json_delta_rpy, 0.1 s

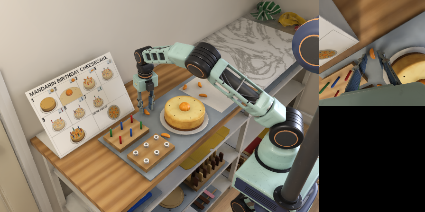R 635 55 48, 0 0 -100, -28 -96 0, 38. Base. Camera -165 855 1016, 51 -57 -65, -74 -67 1

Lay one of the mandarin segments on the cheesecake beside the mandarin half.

{"arm": {"position": {"x": 0.0, "y": 0.4, "z": -4.6}}}
